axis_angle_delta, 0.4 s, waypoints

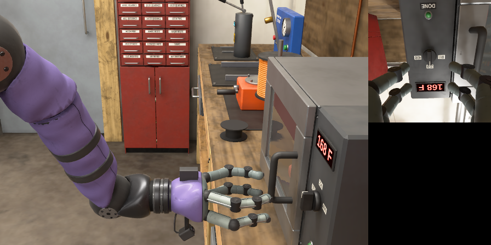R 626 294 1080, 100 0 0, 0 100 0, 59, tips 19 -38 147, 18 37 147, -18 37 147, -18 -37 147. Camera 504 -306 1456, -1 93 -37, 100 1 0

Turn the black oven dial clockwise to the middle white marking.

position: -3.1 0.0 0.3; rotation: 0.24 -0.42 -0.87 0.1; gripper: 7.3; thumb: 0.0 -0.7 0.0; index: 0.0 0.7 0.0; middle: 0.0 0.7 0.0; ring: 0.0 -0.7 0.0
